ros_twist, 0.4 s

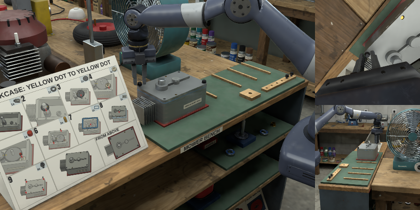R 675 157 129, -1 0 -100, -70 -72 1, 20. Base. Camera -48 1046 653, 52 -71 -48, -81 -59 0

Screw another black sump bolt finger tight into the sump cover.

twist: {linear: {x: 0.001, y: 0.001, z: -0.001}, angular: {x: 0.03, y: 0.01, z: 2.26}}
gripper: {position: 0.020}
cmd_vel: {linear: {x: 0.000, y: 0.000}, angular: {z: 0.000}}
